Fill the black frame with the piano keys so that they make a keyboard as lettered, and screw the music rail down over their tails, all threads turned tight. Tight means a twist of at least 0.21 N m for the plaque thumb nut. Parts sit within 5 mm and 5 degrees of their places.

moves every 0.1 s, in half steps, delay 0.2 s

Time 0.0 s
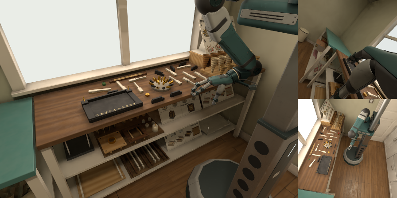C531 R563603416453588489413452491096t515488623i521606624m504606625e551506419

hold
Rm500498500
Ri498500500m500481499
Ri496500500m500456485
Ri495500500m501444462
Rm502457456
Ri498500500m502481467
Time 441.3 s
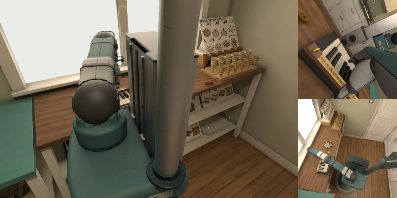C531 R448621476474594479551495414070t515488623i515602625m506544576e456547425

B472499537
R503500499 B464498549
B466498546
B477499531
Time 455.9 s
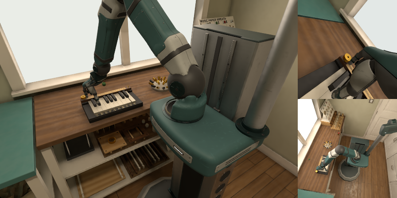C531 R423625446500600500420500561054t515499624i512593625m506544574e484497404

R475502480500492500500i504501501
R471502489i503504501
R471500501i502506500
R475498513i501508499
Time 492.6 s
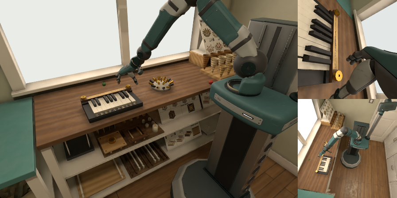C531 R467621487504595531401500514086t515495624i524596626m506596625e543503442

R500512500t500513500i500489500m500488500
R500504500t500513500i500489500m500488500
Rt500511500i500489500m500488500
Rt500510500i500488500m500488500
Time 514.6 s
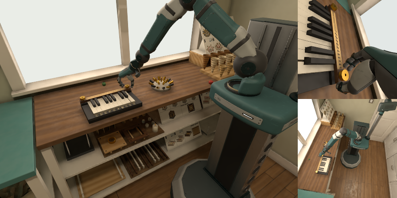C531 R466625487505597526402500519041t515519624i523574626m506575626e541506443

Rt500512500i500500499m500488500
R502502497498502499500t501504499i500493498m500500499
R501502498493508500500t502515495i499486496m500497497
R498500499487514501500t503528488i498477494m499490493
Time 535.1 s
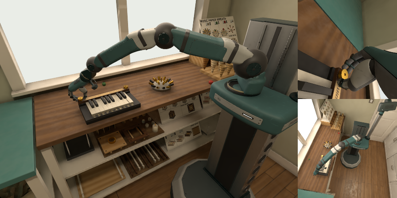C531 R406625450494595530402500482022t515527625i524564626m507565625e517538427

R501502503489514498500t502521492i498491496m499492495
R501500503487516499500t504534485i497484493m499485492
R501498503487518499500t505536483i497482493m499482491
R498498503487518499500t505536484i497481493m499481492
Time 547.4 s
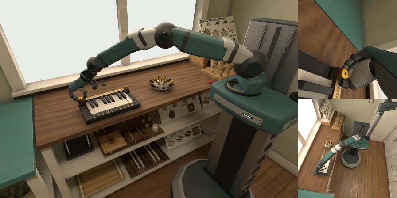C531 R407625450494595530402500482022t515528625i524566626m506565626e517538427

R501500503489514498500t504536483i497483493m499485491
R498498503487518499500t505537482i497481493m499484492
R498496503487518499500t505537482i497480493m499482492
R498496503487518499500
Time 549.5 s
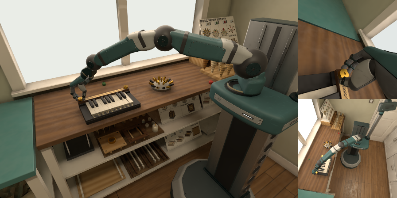C531 R407625450500600500403500522017t512531624i525564625m507563624e516541429

R499498502494510501500i495479491m498485493
R499498502493510503500
R501498503493510503500
R501498503493510503500t513537481
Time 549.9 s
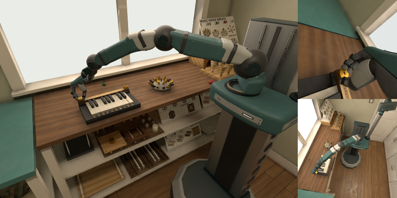C531 R407625450499600495404500529016t512531624i526564625m507562624e516541429

R501498503493510503500
R499498502493510503500
R499498502493510503500
R499498502493510503500
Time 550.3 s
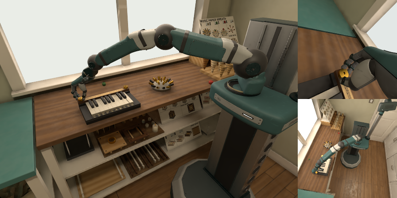C531 R407625451496599491407500536015t512532623i526564625m506561624e517540430

R499498502493510503500t514537482i495478491m499487494
R500498500493510503500
R498498499493510503500
R498498499493508503500
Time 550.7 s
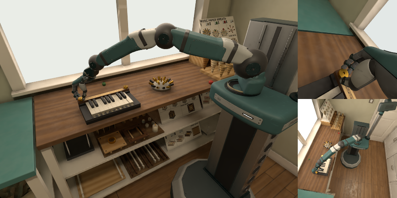C531 R407625451493599486409500542015t512532623i526564625m506561624e517539430

R500498500493510503500
R498498499492510505500t515537481i494477490
R498498499494510506500
R498496499494510506500
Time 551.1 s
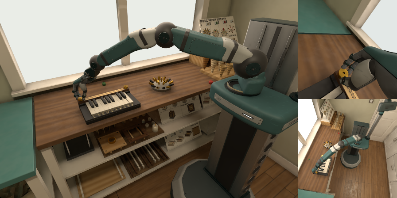C531 R407625451491598482413501549014t512533623i526564625m505560623e517538430

R498496499493510503500t516536481m500490496
R498498499493508503500t513528489i495482493m500492497
R498498499495506504500t505510497i498494498m500498499
R497496501498504503500t500499500i500501500m500502500
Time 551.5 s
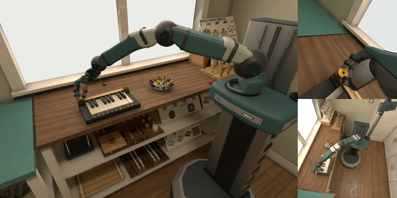C531 R407625451487597478416501554013t512533623i526564625m505558623e518537430

R497498501498504503500t500497500i501503500m500504500
R498498499t501495500i501505500m500506500
Rt503486500i500513500m501516501
Rt505485500i499508500m501517501
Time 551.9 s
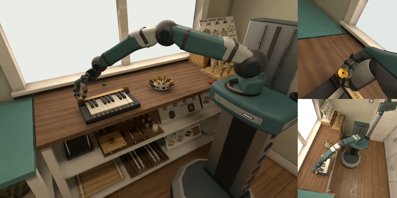C531 R407625451484596477418500557019t510530623i526567625m505561623e518536430

Rt504490501i498505500m501510501
Rt502498501i498500500m501502501
R500498500t500501501i499500500m501499501
R500480500
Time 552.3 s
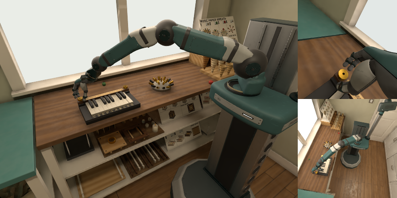C531 R407625450483596477418500557045t515516624i525576625m506577625e518536430

R503458499t500495500i500506500m500505500
R510432499501498498500t500483500i500517500m500517500
R519418496505494496500t500472499i500528499m500528500
R542424489510486495500t500476498i500524498m500525499
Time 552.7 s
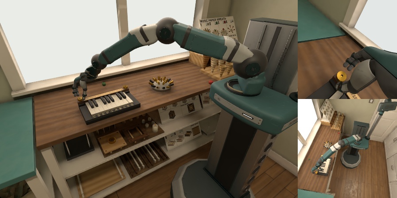C531 R407619450484596477418500557048t515515625i524579626m507578626e520530430

R563442483517478492500m500515499
R574456480518474490500
R577468480518474490500
R577474480518474490500
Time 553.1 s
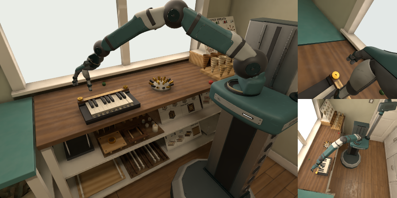C531 R418604448490598484411498546096t515489623i524605624m507606625e529513427

R571476481518474490500
R560480483515478491500
R545484488511484493500
R523492493505492496500
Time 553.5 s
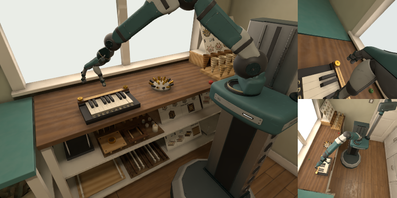C531 R434598445497600496404499529096t515488623i524606624m507606625e539500424

hold
hold
hold
hold
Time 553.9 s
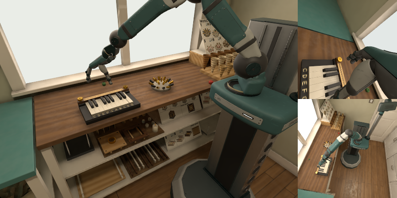C531 R438597444500600500403500523096t515488623i524606624m507606625e541498424

hold
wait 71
R476510504507490500500t500516501i500484501m500489500
R451520507514480500500t500517501i500483501m500488500
R434528508518474497500t500515501i500485501m500488500
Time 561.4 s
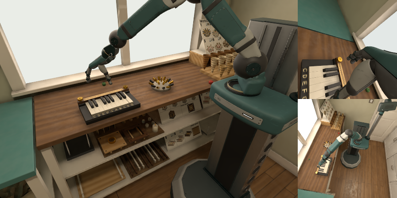C531 R438597444500600500403500522096t515488623i524605624m507606625e539500424

R429530507520472498500t500513500i500487500m500488500
R429530507522470502500t500514500i500486500m500488500
R426532508522470502500t500507500i500489500m500488500
R428540509521472501500t500504500i500495500m500489500
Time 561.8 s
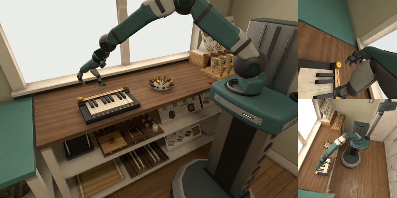C531 R424603446500599514400500503063t515508624i524584625m507590625e528513425

R436552507518476502500t500503500m500495500
R460560503512484503500m500496500
R483560501i500498500
R496538500502498501500t501512498i499493499m500493498
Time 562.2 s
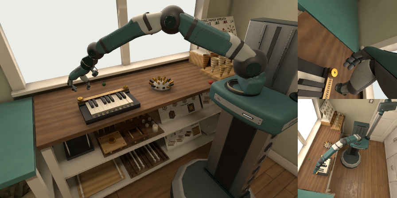C531 R409613448496596528401501483047t515516624i524577625m507578625e519530426

Rt500505500i499497500m500497500
R500500500t500499500i500502500m500501500
Rm500503501
R500502500
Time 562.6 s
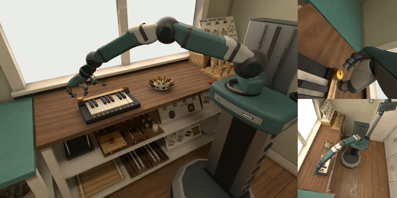C531 R408619449495595529402501482035t515523624i523572625m507574625e518533426

R496514502502498501500
R492524505503498502500
R493528503502498501500
R497522501t500506500i500495500m500494500
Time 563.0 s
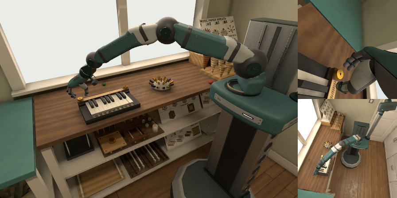C531 R407621449494595530402500481043t515518624i524576625m507576625e517536426

R500514500t500512500i500489500m500488500
R500504500499502502500t500512500i500489500m500488500
R500500500497502501500t500510500i500489500m500488500
R500498500497504498500i500495500m500499500
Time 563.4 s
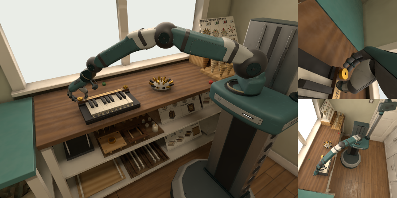C531 R407625449494595531402500481029t515525624i524569625m507568625e517538427

R499500502492508497500t501511496i499495498m499494497
R501500503489514498500t503525489i498489495m499487493
R501498503487516499500t505535483i497483493m499482491
R500498504487518499500t503527488i498487495m499485493
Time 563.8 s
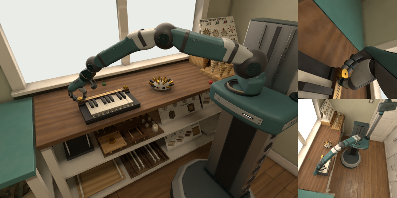C531 R406625449496596527401500486020t515530624i524565625m506565625e516539427

R500498504487518501500t503525490i498488496m499486494
R500498504487518501500t504529488i497486496m499484493
R500496504488516500500t505532485i497485495m499482492
R501498506488516500500
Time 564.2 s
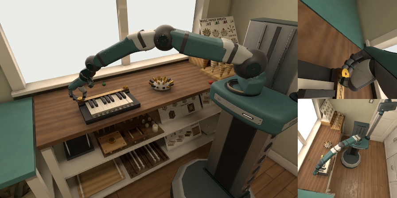C531 R406625449499599517400500498018t514531623i524564624m506565625e516541428

R500498507487518501500t507533485
R500498507487518501500
R501498506487518501500
R501498506489516503500
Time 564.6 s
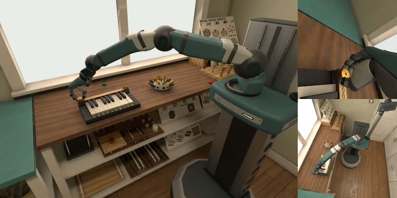C531 R406625449501600508401500511017t513532623i524563625m505564625e516542428

R501498506493510500500
hold
R500498504
hold
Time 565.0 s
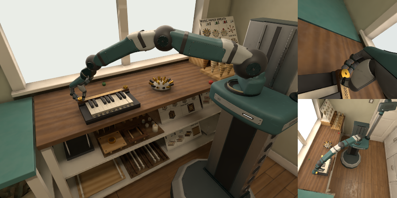C531 R406625449501600501402500520016t511532623i524563625m505564625e516542429

Rt510532485i497485494
R501498506499502502500
R500496507496506502500
R500496507494510501500
R500496507493510503500
